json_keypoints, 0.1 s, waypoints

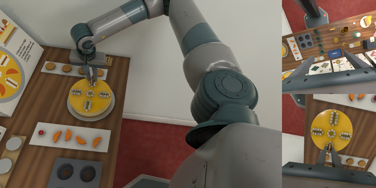R 473 -503 106, 1 -11 -99, 99 14 0, 19. L 476 214 432, 0 0 -100, 0 100 0, 128. Base. Camera 245 -4 801, -1 -56 -83, -98 -17 13
{"right": {"points": [471.4, -490.8, 225.7, 453.3, -506.2, 106.4, 492.3, -500.6, 106.3]}, "left": {"points": [476.1, 214.1, 552.5, 475.8, 288.2, 432.5, 475.9, 140.2, 432.4]}, "base": [0.0, 0.0, 0.000]}

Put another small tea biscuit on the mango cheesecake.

{"right": {"points": [471.2, -490.6, 238.2, 453.1, -506.1, 118.9, 492.2, -500.5, 118.8]}, "left": {"points": [475.8, 214.1, 552.6, 475.6, 288.1, 432.6, 475.7, 140.1, 432.6]}, "base": [0.7, -0.2, 0.001]}
